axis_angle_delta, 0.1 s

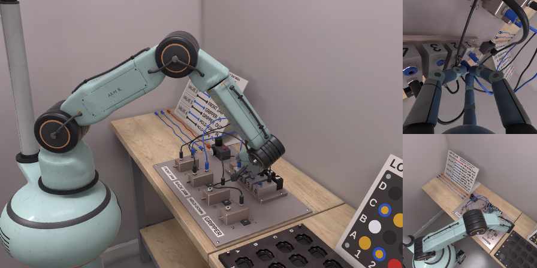R 508 -181 97, 39 71 -59, 15 58 80, 6, tips 0 -16 147, 9 2 146, -7 3 147. Camera -279 -1015 755, 53 73 -44, 81 -59 -2

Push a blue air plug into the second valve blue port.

position: 0.0 0.0 -0.2; rotation: -0.81 0.58 0.11 0.1; gripper: 0.3; thumb: 0.0 0.0 0.0; index: -0.8 0.5 -0.3; middle: 1.2 -0.6 -0.8
